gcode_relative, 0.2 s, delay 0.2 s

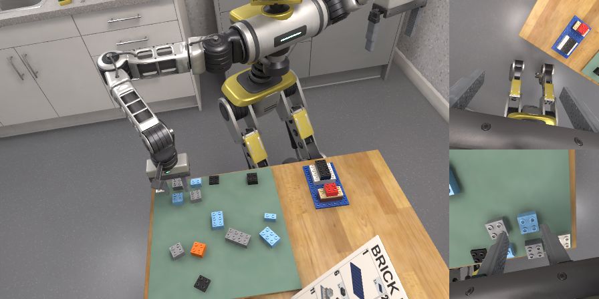R 238 -497 75, 0 0 -100, -37 -93 0, 46. L 369 105 386, 0 0 -100, -9 -100 0, 110. Base. Camera 851 -563 823, -65 25 -72, 48 87 -13

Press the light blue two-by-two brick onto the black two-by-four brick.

T1 G91 G1 X-0.4 Y-0.5 Z0.0
